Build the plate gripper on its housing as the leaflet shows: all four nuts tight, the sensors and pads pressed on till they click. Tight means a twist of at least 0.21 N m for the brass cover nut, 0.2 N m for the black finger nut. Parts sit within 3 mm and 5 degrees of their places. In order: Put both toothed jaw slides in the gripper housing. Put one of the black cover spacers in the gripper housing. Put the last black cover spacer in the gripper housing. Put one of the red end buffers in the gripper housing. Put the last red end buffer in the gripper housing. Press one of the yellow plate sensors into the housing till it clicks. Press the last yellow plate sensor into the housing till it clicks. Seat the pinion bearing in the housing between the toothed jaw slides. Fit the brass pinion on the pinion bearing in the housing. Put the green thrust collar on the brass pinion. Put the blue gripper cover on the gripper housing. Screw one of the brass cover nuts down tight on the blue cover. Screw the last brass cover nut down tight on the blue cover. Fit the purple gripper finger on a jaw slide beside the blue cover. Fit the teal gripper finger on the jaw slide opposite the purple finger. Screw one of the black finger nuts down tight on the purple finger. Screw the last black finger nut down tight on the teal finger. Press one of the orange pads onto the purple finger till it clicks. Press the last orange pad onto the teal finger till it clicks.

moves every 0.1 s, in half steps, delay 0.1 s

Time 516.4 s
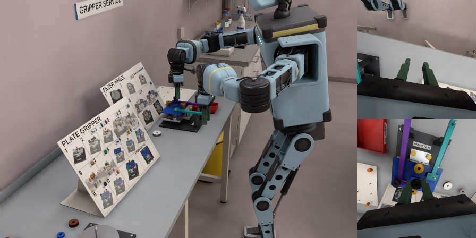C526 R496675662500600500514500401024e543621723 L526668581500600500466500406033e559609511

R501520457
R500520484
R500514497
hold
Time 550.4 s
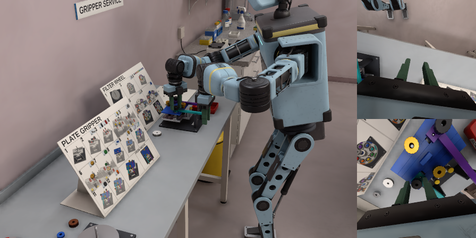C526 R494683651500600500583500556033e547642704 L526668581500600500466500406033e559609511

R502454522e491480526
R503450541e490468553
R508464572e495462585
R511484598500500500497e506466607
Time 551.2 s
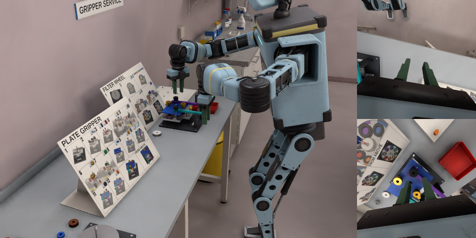C526 R497674681499600500583501556030e550633733 L526668581500600500466500406033e559609510

R513516609
R515522608500500500496
R512538599
R511556585
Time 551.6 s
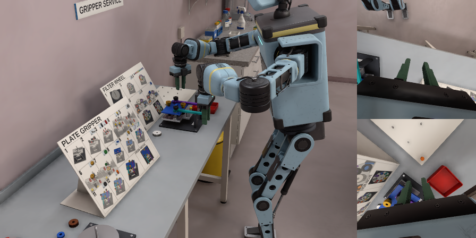C526 R501678705499600500583501556026e560634750 L526668581500600500466500406033e559609511

R507566552
R503568519
R500554503
R500532500
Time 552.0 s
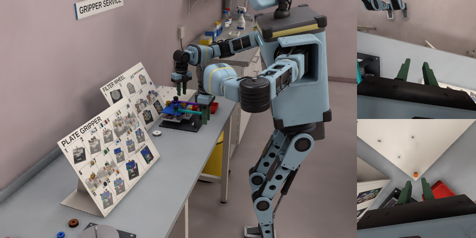C526 R502693714499600500583501556026e567638755 L526668581500600500466500406033e559609511

R500514500
hold
hold
hold
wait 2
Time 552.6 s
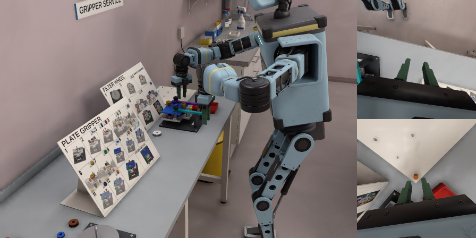C526 R502695714499600500583501556026e568640755 L526668581500600500466500406033e559609511

hold
R497512503
R495524504500498497500
R498536501e496506493
R499536498
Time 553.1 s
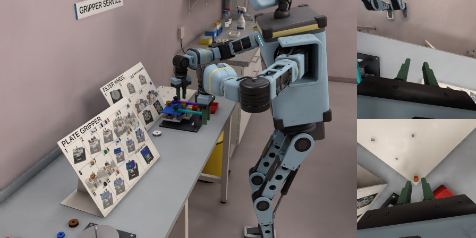C526 R501699715500600500582500557026e568641754 L526668581500600500466500406033e559609511

R499528498
R500518500
R500508500
R500502500
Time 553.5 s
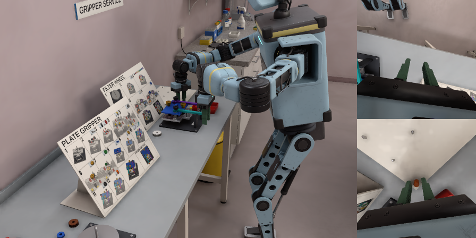C526 R501705714501600500582500557026e568643753 L526668581500600500466500406033e559609511

hold
R500500500500500500474
hold
hold
hold
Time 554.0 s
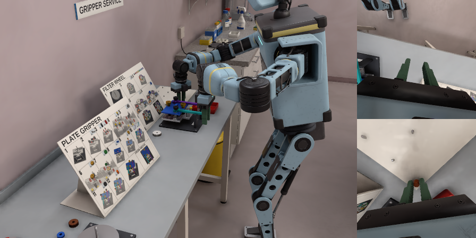C526 R501705714500600500582500557014e568643753 L526668581500600500466500406033e559609511

R500498500
R500486500
R498468501
R498450501
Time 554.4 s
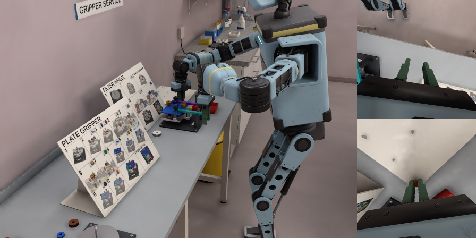C526 R501704714500600500582500557011e568642753 L526668581500600500466500406033e559609511

R502434499
R505416493500498500500
R510406484
R528422458500498500500e488474505
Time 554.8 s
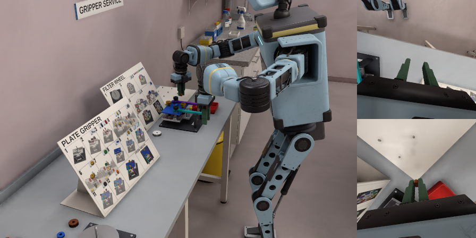C526 R502689714500600500582500557011e567638755 L526668581500600500466500406033e559609511

R544448432500496500500e488488495
R554470415499494498500e486504483
R559484409499494498500e481500477
R559492409500494500500e477494475
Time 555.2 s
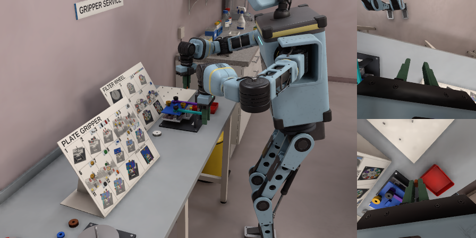C526 R510676700500600500580501560011e564635754 L526668581500600500466500406033e559609511

R559492409500494500500e470488470
R559496409499494498500e468490464
R556498411499496498500e468498456
R550504422e471494459
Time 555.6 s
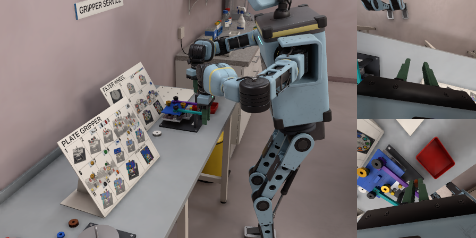C526 R523675680500600500578500563011e558633748 L526668581500600500466500406033e559609511

R541512440e476494465
R523518465
R510520487
R503512497
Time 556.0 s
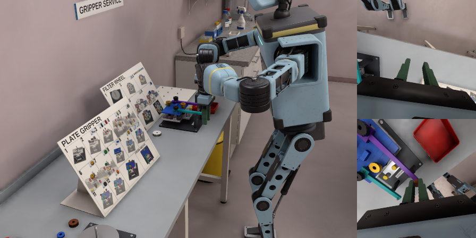C526 R532677667500600500577500563011e553633740 L526668580500600500466500406033e559609511

hold
hold
hold
hold
hold
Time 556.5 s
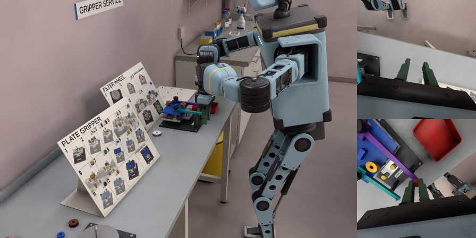C526 R532679667500600500577500563013e553634740 L526668581500600500466500406033e559609511

hold
R500502497
R502502496
R505502496
R506502495500498500500
R506502495
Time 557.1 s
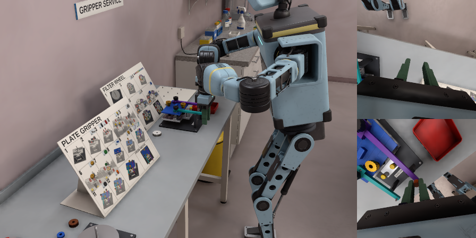C526 R533679666500600500577500564013e553634740 L526668581500600500466500406033e559609511

R505500496
R503502495
R503504495
R503506497
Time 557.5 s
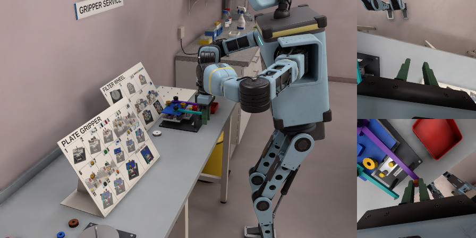C526 R534679665500600500577500564013e553634739 L526668581500600500466500406033e559609511

R502506499
R502506499
R500506500501500502500
R500508500
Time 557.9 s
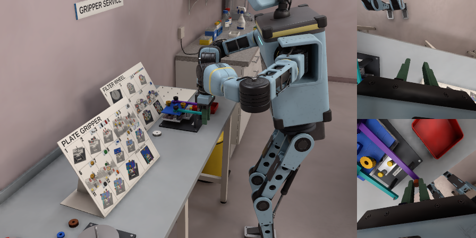C526 R534681664500600500577500564013e553635738 L526668581500600500466500406033e559609511

R500508500
R500506500
R500508500
R500508500
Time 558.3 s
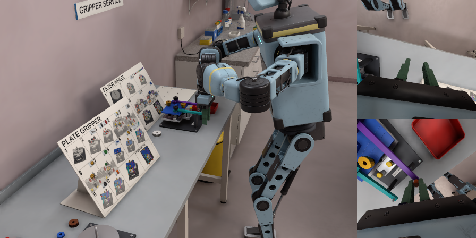C526 R534682664500600500577500564013e553636738 L526668581500600500466500406033e559609511

R500508500
R500506500
R500504500
hold
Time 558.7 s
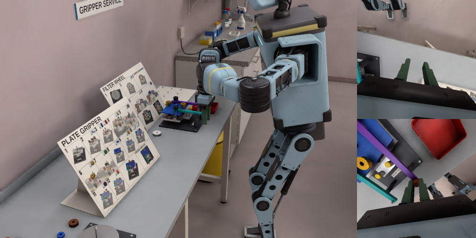C526 R534684664500600500577500564013e554637738 L526668581500600500466500406033e559609511

hold
R500502500
R500506500
R500510500
R500512500
R500516500500500497500
R500520500
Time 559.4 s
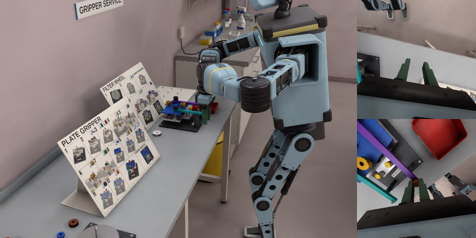C526 R534684664499600500577500564013e554637738 L527668581500600500466500406033e559609511

hold
R498520501
R498500501
hold
hold
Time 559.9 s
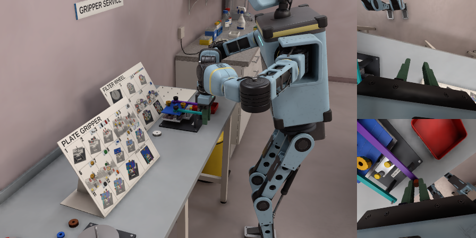C526 R535684664500600500577500564013e554637738 L527669581500600500466500406033e559609511

hold
hold
hold
hold
R499502498 L500502500
